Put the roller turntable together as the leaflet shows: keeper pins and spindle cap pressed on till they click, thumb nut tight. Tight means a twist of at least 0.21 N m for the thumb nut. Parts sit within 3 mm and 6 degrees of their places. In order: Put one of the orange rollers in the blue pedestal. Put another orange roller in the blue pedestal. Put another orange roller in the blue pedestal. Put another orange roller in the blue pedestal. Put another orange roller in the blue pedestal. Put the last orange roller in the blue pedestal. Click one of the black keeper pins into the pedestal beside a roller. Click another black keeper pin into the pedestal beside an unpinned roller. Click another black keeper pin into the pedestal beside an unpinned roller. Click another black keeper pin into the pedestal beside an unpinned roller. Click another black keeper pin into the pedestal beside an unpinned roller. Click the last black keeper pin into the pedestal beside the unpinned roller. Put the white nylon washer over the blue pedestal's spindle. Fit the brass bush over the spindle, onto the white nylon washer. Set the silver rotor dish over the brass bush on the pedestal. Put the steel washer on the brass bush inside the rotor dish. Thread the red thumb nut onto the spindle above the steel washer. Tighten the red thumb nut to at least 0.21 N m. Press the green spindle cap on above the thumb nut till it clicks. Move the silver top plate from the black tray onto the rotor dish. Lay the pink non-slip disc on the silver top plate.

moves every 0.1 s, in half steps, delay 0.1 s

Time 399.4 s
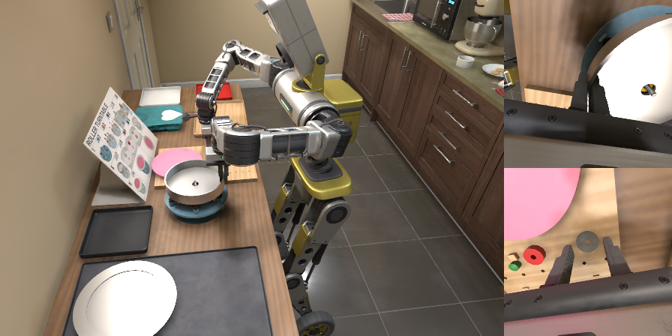C538 R455725575500600500487500599044e481646638 L476709501499600500401499487004e494629436

L498502500
L500500500
L500500500
L500502500
L500502500
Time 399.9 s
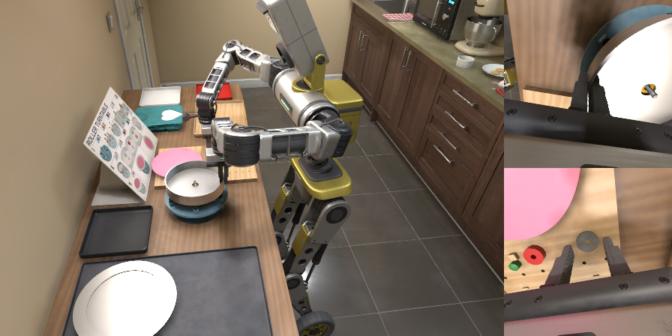C538 R455725575500600500487500599044e481646638 L476710501498600499401498487004e494630436

hold
hold
L500496500
L500494500
L500496498
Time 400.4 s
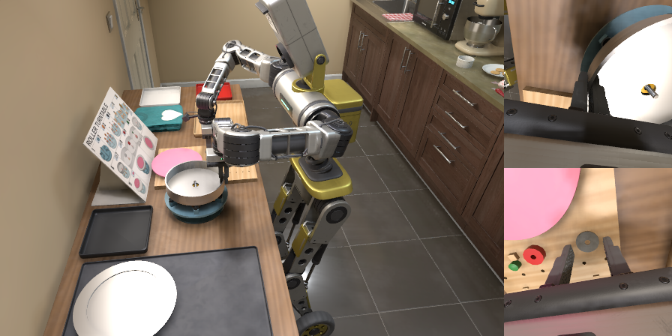C538 R455725575500600500487500599044e481646638 L476710501498600499401498487004e494630436

hold
hold
L500500500
hold
L500500500
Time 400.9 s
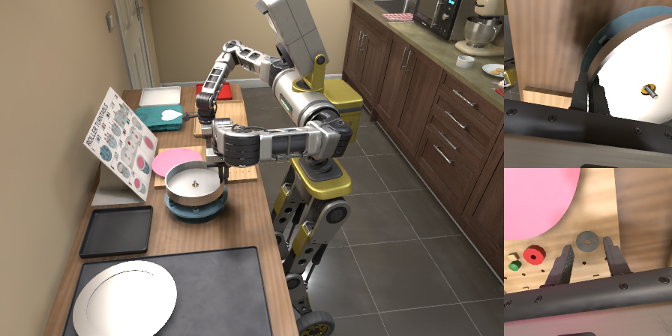C538 R455725575500600500487500599044e481646638 L476710501497600499401497487004e494630436

hold
hold
L500502500501500496515
L500502500501500496512
hold
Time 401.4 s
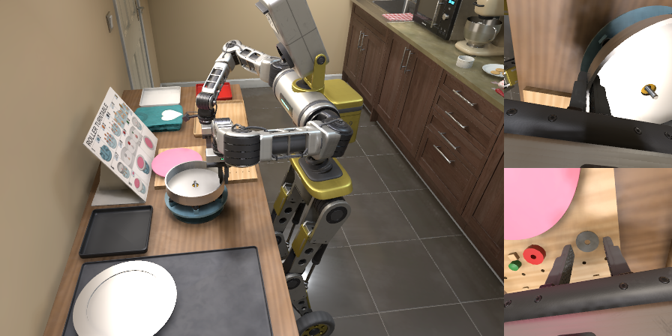C538 R455725575500600500487500599044e481646638 L476711501499600500401499487019e494630436

hold
hold
hold
hold
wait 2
R500506500500500500503
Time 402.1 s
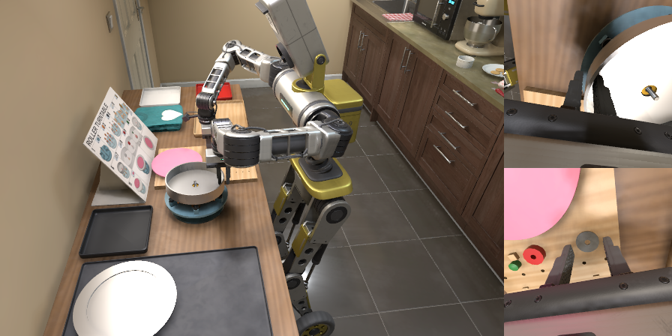C538 R455725575500600500487500599044e481646638 L476711501499600500401499487016e494630436

R500512500
R500514500500500500497
R500514500
R500514500
R498512500500500500497
